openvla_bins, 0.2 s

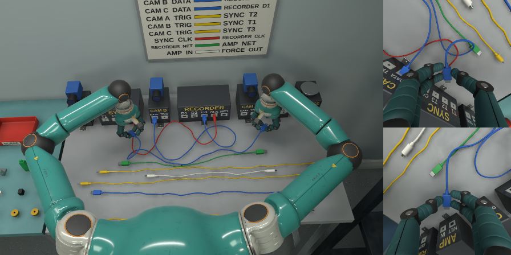R 268 -3 1268, 5 56 82, -82 -44 35, 12, tips 0 -16 145, 12 14 146, -12 13 147. L -220 20 1269, 3 58 81, -76 55 -36, 12, tips 0 15 145, 12 -14 146, -12 -14 146. Base. Camera 1913, -3 -58 -81

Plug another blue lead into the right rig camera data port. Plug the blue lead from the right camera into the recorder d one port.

119 124 131 128 112 105 0 128 128 128 128 128 128 128 128 128 160 121 131 128 144 151 0 128 128 128 128 128 128 128 128 128 128 128 128
